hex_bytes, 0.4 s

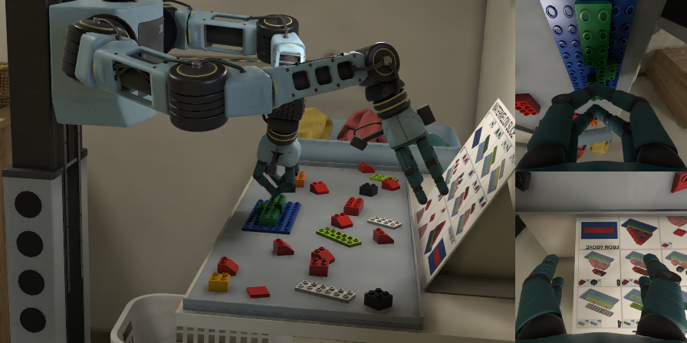R 302 384 1398, 48 88 -7, 13 0 99, 112, tips 19 -66 131, 19 66 131, -19 66 131, -19 -66 131. L 48 484 1704, -6 88 47, -97 -16 16, 0, tips 19 -2 125, 19 -5 131, -19 -8 133, -19 -3 126. Base. Camera 559, 1 26 97, 100 -3 0

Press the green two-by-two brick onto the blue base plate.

8008008008008008000008008008008008008008008008008008008007F285280288A8CF7BB97F80094084180064088280063C8878009C2870800800800
